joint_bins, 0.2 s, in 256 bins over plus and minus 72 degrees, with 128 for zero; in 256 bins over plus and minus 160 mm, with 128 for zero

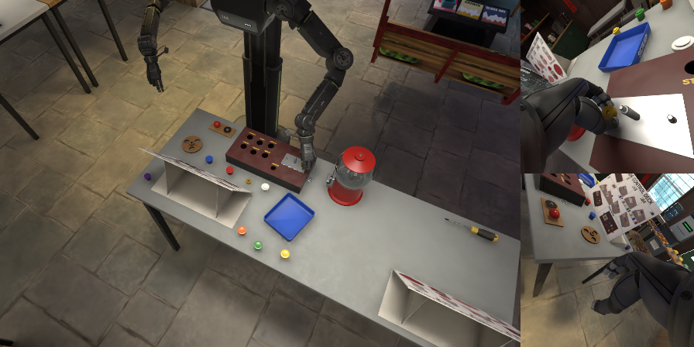R joints -13 63 -11 115 66 -45 -18, 396 -298 953, 0 0 -100, 76 65 0, 50, tips 13 8 104, 20 71 106, 5 71 105, -8 34 56, -18 33 50. L joints -1 61 -25 88 19 -47 73, 438 503 874, 1 1 -100, -77 -64 -1, 18, tips 14 -24 104, 19 -55 105, 5 -55 104, -8 -33 53, -17 -33 48. Torso joints 880. Base. Camera 1253 720 2090, -47 -25 -84, -47 88 0

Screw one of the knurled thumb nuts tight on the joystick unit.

129 128 128 127 128 128 128 159 128 128 128 128 128 128 128 128 128 128 128 128 128 128 128 141 138 105 120 164 156 83 10 128 128 128 128 128 128 128 128 128 128 128 127 128 128 127 128 128 128 128
